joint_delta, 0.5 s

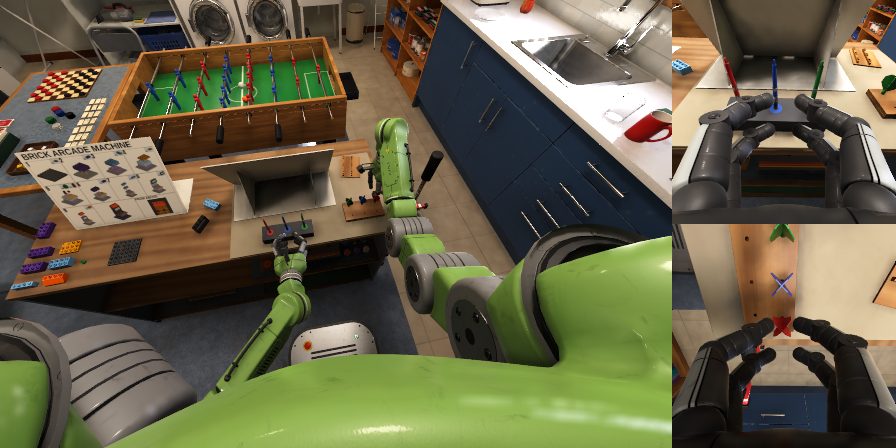R joints 6 32 9 67 128 138 118, 606 -256 868, 0 0 -100, 100 6 0, 18, tips 19 -17 146, 18 17 147, -18 17 146, -18 -17 146. L joints -42 -35 10 114 102 54 -33, 443 88 871, 94 2 -34, 2 -100 0, 20, tips 18 18 146, 18 -18 147, -18 -18 147, -18 18 147. Torso joints 720. Base. Camera 98 -11 1550, 49 -8 -87, -16 -99 0

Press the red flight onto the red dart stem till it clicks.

R526503482494527463521501t500500500i500499500m500499500r500500500 L500500500500500501500499t500500500i500500500m500500500r500500499 B500500500
